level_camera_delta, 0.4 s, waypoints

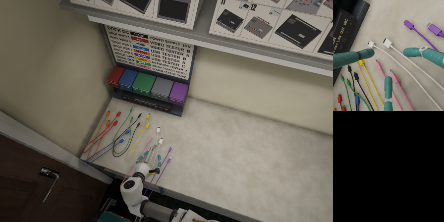R -62 1031 287, 27 61 74, -20 79 -58, 59, tips 0 -35 200, 31 18 200, -31 18 200. Base. Camera 1097, 1 88 47, 100 -1 0

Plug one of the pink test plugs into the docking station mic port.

R500506499500499500465t500518500i485492500m515492500 B500500500
